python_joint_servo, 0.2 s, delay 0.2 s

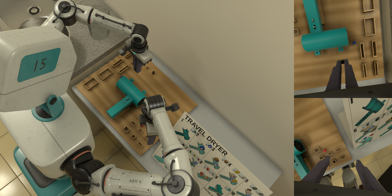R joints 137 47 -127 126 -65 74 97, 350 -201 157, 0 0 -100, -53 -85 0, 79. L joints 103 19 -105 77 104 -82 58, 529 91 109, 1 0 -100, -4 100 0, 10. Torso joints 363. Base. Camera 7 -468 1279, 35 31 -89, 76 -64 7
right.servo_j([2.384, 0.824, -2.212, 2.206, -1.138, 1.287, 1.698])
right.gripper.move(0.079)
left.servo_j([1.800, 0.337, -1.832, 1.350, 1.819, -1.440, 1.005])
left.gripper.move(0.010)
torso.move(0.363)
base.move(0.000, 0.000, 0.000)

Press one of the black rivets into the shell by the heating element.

right.servo_j([2.386, 0.824, -2.211, 2.207, -1.138, 1.288, 1.699])
left.servo_j([1.760, 0.369, -1.859, 1.486, 1.776, -1.372, 1.107])
left.gripper.move(0.000)
